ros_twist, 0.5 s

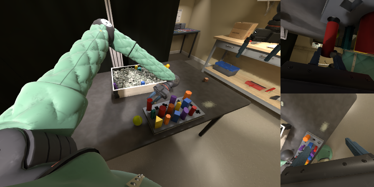R 834 -305 399, 0 0 -100, 0 -100 0, 110. L 561 147 133, -78 48 -40, -53 -85 0, 36. Base. Head 24 42. Camera 141 32 595, 67 31 -68, 41 -91 -1

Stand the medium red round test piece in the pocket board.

right_twist: {linear: {x: 0.000, y: 0.000, z: 0.000}, angular: {x: 0.00, y: 0.00, z: 0.00}}
right_gripper: {position: 0.110}
left_twist: {linear: {x: 0.001, y: -0.001, z: -0.024}, angular: {x: 0.00, y: 0.00, z: 0.00}}
left_gripper: {position: 0.013}
cmd_vel: {linear: {x: 0.000, y: 0.000}, angular: {z: 0.000}}
head: {pan: 0.00, tilt: 0.00}
